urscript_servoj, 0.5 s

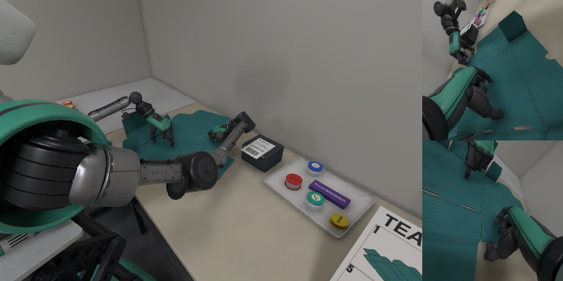R joints 60 20 -27 45 77 -74 -74, 643 -173 3, 6 15 -99, 32 93 16, 29, tips 14 15 108, 17 75 108, 6 44 74, -10 40 66, -21 39 60. L joints 46 19 -35 83 63 -78 -48, 535 37 16, 2 -1 -100, -18 98 -2, 54, tips 12 3 124, 14 -88 125, 6 -44 73, -10 -40 65, -21 -39 59. Torso joints 221. Base. Camera -36 -558 576, 70 43 -57, 51 -86 -2
servoj([1.0408, 0.3467, -0.4749, 0.7846, 1.3371, -1.2858, -1.2909]) # right
rq_move(177) # right
set_thumb([0.014, 0.015, 0.108]) # right
set_index([0.017, 0.075, 0.108]) # right
set_middle([0.006, 0.044, 0.074]) # right
set_ring([-0.010, 0.040, 0.066]) # right
set_little([-0.021, 0.039, 0.060]) # right
servoj([0.8050, 0.3281, -0.6169, 1.4465, 1.0948, -1.3619, -0.8320]) # left
rq_move(111) # left
set_thumb([0.012, 0.003, 0.124]) # left
set_index([0.014, -0.088, 0.125]) # left
set_middle([0.006, -0.044, 0.073]) # left
set_ring([-0.010, -0.040, 0.065]) # left
set_little([-0.021, -0.039, 0.059]) # left
set_torso([0.221])
set_base([0.000, 0.000, 0.0000])

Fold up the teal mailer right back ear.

servoj([1.0528, 0.3420, -0.4783, 0.8206, 1.3315, -1.2989, -1.2414]) # right
rq_move(224) # right
set_thumb([0.018, 0.022, 0.104]) # right
set_index([0.017, 0.076, 0.108]) # right
set_little([-0.021, 0.039, 0.059]) # right
servoj([0.7968, 0.3217, -0.6284, 1.4116, 1.0871, -1.3498, -0.8487]) # left
rq_move(151) # left
set_thumb([0.015, -0.004, 0.125]) # left
set_index([0.015, -0.091, 0.125]) # left
set_ring([-0.010, -0.040, 0.064]) # left
set_base([0.000, 0.000, -0.0004])
